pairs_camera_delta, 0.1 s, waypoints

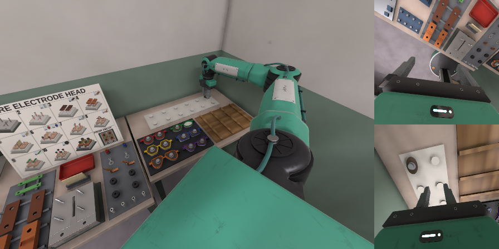R 123 -190 891, 0 71 71, 47 62 -62, 36. L -484 199 211, 0 70 71, 65 -54 53, 110. Base. Head -49 45. Camera 582, 0 -70 -71

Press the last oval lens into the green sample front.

R: position x=+9 y=-25 z=+23 rotation rx=+0.7 ry=+1.3 rz=+1.7 grip=+1 | L: position x=+0 y=+0 z=+0 rotation rx=+0.1 ry=+0.0 rz=+0.0 | base forward=+0 left=+0 turn_left=+0.0 | head pan=+0.2 tilt=-0.1
